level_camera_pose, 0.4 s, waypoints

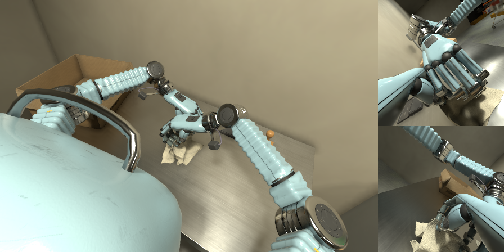R -9 486 430, -3 100 -4, -90 -1 44, 1, tips 16 83 124, 25 100 127, 6 102 127, -11 99 123, -27 101 107. L 35 489 504, -2 100 -5, -90 0 44, 1, tips 17 -82 124, 24 -100 127, 6 -101 127, -11 -98 122, -27 -100 107. Camera 1462, 6 68 73, 100 -9 0
R498622358497600496410499544001t500500500i500500500m500500500r500500500l500500500 L509622376498600495410500544001t500500500i500500500m500500500r500500500l500500500

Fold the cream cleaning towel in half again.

R497627358498600499410499544000t500502499i500499500m500499499l500501500 L508627376499600498410500544000t500499499i500502499m500501500
